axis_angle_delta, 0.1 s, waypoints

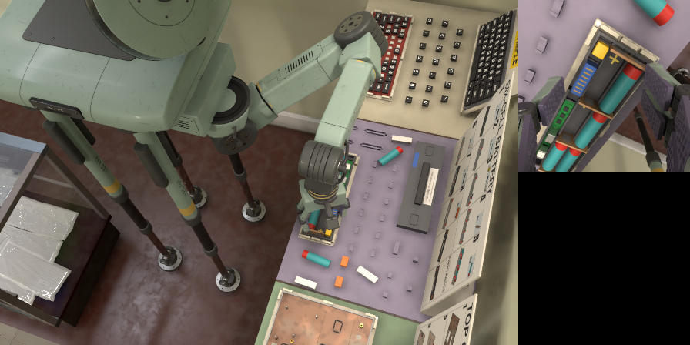R 502 -153 880, -1 1 -100, -86 -50 0, 74. Camera 654 -615 1991, -26 41 -87, 94 32 -12

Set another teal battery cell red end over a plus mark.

position: 0.2 -5.2 0.0; rotation: -0.02 0.00 -1.00 20.1
